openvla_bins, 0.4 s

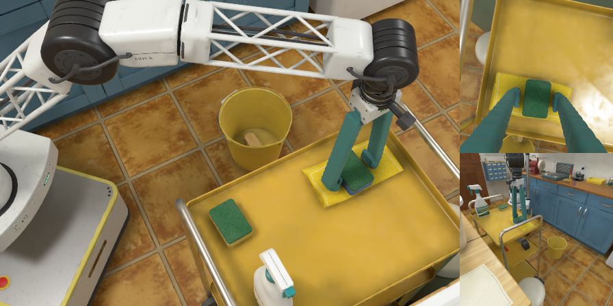R 285 37 1242, 5 49 87, -86 47 -22, 86. Camera 1963, -5 -48 -87

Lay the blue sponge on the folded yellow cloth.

128 122 118 128 128 128 116
